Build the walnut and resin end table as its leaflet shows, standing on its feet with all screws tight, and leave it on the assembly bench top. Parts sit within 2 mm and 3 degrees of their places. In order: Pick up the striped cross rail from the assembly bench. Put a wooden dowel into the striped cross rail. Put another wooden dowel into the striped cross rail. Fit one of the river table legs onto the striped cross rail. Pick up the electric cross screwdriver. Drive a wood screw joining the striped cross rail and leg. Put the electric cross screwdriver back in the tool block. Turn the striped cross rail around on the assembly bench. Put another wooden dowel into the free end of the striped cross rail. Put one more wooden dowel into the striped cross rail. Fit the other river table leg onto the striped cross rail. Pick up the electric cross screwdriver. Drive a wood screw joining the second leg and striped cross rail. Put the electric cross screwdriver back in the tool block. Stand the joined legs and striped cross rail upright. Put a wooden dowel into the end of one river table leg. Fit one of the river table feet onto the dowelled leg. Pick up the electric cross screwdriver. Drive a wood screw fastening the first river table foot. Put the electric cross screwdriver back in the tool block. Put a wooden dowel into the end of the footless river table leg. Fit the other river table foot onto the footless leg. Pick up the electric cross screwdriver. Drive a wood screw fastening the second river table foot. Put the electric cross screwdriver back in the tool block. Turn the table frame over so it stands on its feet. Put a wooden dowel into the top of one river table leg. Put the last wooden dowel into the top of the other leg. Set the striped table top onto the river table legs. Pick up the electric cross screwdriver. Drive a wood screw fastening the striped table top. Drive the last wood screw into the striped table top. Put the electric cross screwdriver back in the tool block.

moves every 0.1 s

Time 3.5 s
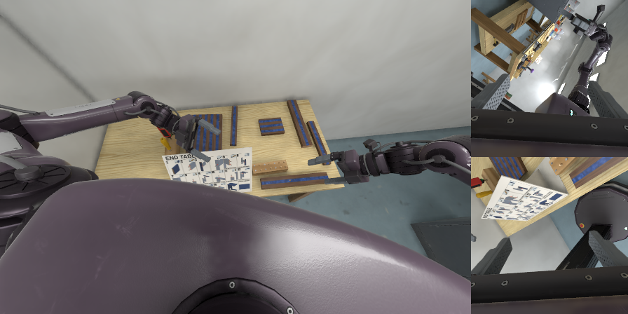C565 R575630297436576513569564467110e630549221 L480617315585518451539415536110e383563290

R525470500516491505500 L465511521533500518500
R517479501511494503500 L466511523533500518500
R508490501505497502500 L468509523530500517500
R502497500 L472507520526500515500
L478505515521500512500
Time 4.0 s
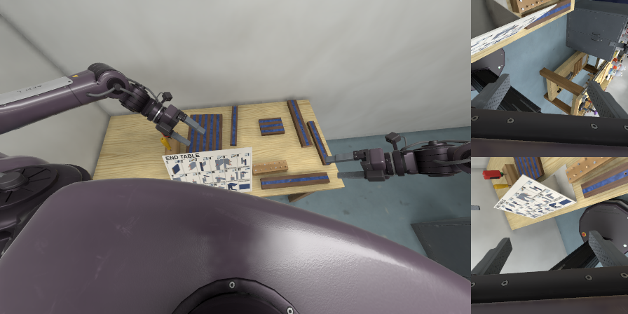C565 R581623298431570518568571482110e630548212 L463622327572565476564424489110e377552281

L485503509514500508500
L493500504507500504500
hold
hold
L500500499
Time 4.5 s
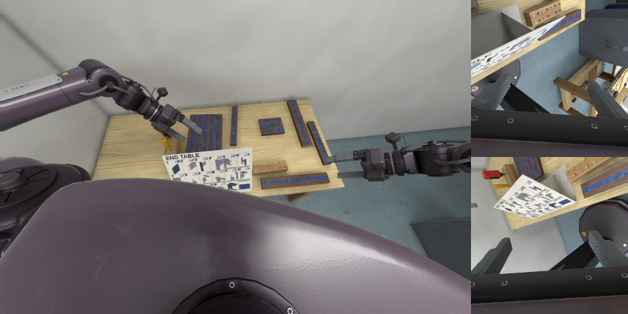C565 R581623298431571518568571482110e630548212 L461623329568571482568429482110e376550278

hold
R500499498
R499499497 L499499497
hold
R500499498 L500500498
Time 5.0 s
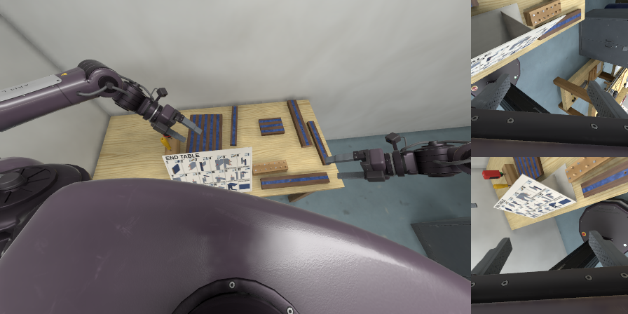C565 R581623297431571518568571482110e630548212 L460623329568571482568429482110e376549278

hold
hold
B501499501
B505496504
B513490510
